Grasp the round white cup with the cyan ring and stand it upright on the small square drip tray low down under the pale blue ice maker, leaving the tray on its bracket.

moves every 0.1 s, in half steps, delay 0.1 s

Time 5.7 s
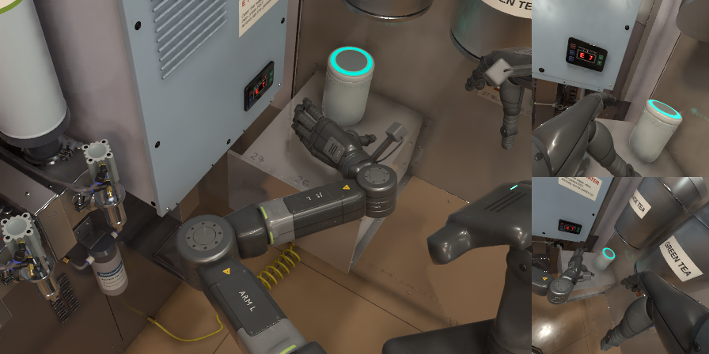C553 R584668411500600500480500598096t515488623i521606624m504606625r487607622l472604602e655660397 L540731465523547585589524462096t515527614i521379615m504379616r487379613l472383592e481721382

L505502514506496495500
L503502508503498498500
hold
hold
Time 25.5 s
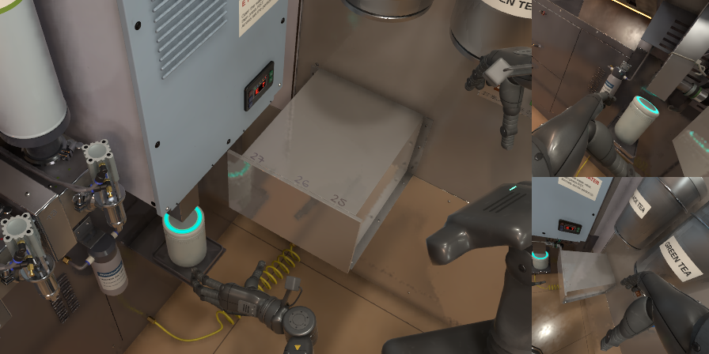C553 R584668412500600500480500598096t515488623i521606624m504606625r487607622l472604602e655660397 L486810426475532591597514522096t515528614i521378614m504378615r487378612l473386595e517792312

hold
hold
Ll499497497
hold
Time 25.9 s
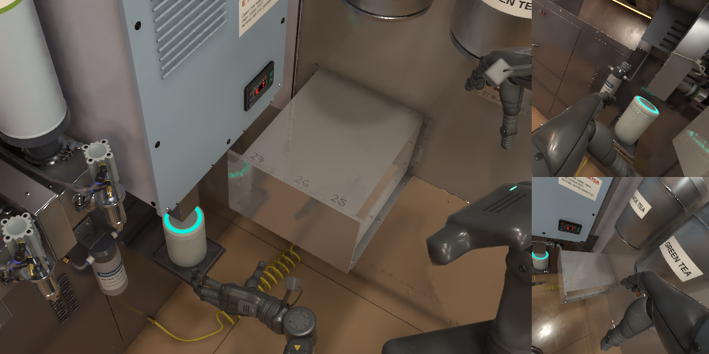C553 R584668412500600500480500598096t515488623i521606624m504606625r487607622l472604602e655660397 L486810426475532591597514522096t515528614i521378614m504378615r487378612l473386595e516792312

hold
hold
hold
hold
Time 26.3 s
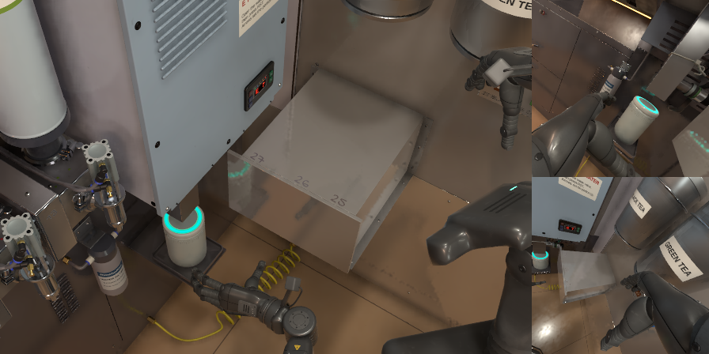C553 R584668411500600500480500598096t515488623i521606624m504606625r487607622l472604602e655660397 L486810426475532591597514522096t515528614i521378614m504378615r487378612l472386595e516792312

hold
hold
Ll499497497
hold
hold
hold
hold
hold
hold
hold
hold
hold
hold
Ll499497497
hold
hold
hold
hold
hold
hold
hold
hold
hold
Ll500497497
hold
hold
Ll499497497
hold
Ll499497497
hold
Ll499497497
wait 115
done
